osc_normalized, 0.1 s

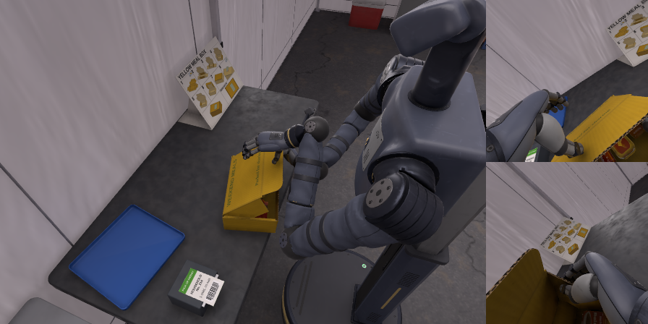R 456 -193 921, 96 29 -5, 29 -96 -2, 0, tips 14 39 124, 21 51 125, 2 52 126, -12 53 121, -28 50 109. L 422 -51 1027, 29 3 -96, -95 -10 -29, 78, tips 16 0 125, 21 -93 125, 4 -93 125, -13 -94 121, -28 -95 107. Base. Camera 218 621 1759, 25 -63 -73, -94 -34 -3

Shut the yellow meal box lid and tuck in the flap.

[0.001, -0.009, -0.016, -0.009, 0.003, 0.035, 1.00, 0.000, 0.000, 0.000, 0.000, 0.000, 0.000, 0.000, 0.000, 0.000, 0.000, 0.000, 0.000, 0.000, 0.000, 0.000, -0.008, -0.011, 0.003, 0.001, 0.013, 0.019, -0.72, 0.000, 0.000, 0.000, 0.000, 0.000, 0.000, 0.000, 0.000, 0.000, 0.000, 0.000, 0.000, 0.000, 0.000, 0.000, 0.000, 0.000, 0.000]
